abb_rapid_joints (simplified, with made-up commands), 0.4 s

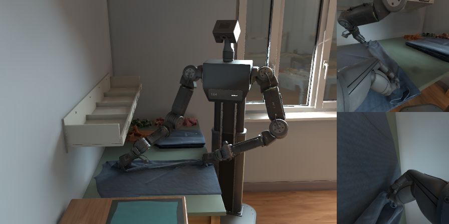R joints 14 16 12 67 -32 -67 27, 450 -510 33, -40 -35 -85, 72 -69 -5, 0, tips 13 30 105, 18 42 106, 4 42 107, -10 39 103, -23 40 92. L joints 33 23 -94 88 95 -31 -28, 208 -83 26, -58 -22 -78, -24 97 -9, 0, tips 13 -29 104, 18 -39 104, 3 -39 106, -10 -38 102, -23 -40 92. Torso joints 830. Base. Camera 1798 249 867, -90 -32 -31, -33 94 -2
T_ROB_R: MoveAbsJ [13.9,15.6,12.2,67.0,-31.6,-67.5,26.6], v10, fine, tool0;
T_ROB_R: g_MoveTo 0.0;
T_ROB_R: Set_thumb [13.3,30.2,104.7];
T_ROB_R: Set_index [18.1,42.3,105.5];
T_ROB_R: Set_middle [4.3,42.1,106.7];
T_ROB_R: Set_ring [-10.2,38.9,102.7];
T_ROB_R: Set_little [-23.0,39.9,91.6];
T_ROB_L: MoveAbsJ [33.4,23.0,-94.1,88.1,95.2,-31.5,-28.5], v10, fine, tool0;
T_ROB_L: g_MoveTo 0.0;
T_ROB_L: Set_thumb [13.2,-29.4,103.7];
T_ROB_L: Set_index [18.0,-38.7,104.4];
T_ROB_L: Set_middle [3.5,-38.6,105.6];
T_ROB_L: Set_ring [-10.4,-38.3,102.5];
T_ROB_L: Set_little [-22.8,-39.7,92.1];
Set_torso [830.2];
Set_base [0.0,0.0,0.0];

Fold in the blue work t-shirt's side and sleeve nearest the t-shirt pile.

T_ROB_R: MoveAbsJ [7.6,15.5,12.7,77.9,-31.9,-65.3,27.5], v150, fine, tool0;
T_ROB_R: Set_thumb [17.8,66.2,84.1];
T_ROB_R: Set_index [15.2,23.0,95.4];
T_ROB_R: Set_middle [4.2,28.8,99.1];
T_ROB_R: Set_ring [-10.1,39.1,102.4];
T_ROB_R: Set_little [-23.0,40.4,91.5];
T_ROB_L: MoveAbsJ [36.5,24.1,-97.3,93.5,84.3,-28.8,-17.1], v60, fine, tool0;
T_ROB_L: Set_thumb [16.9,-60.9,86.7];
T_ROB_L: Set_index [14.5,-20.0,93.7];
T_ROB_L: Set_middle [4.4,-28.4,99.7];
T_ROB_L: Set_ring [-10.4,-38.6,102.6];
T_ROB_L: Set_little [-23.5,-40.4,92.0];
Set_base [0.1,-0.1,0.0];
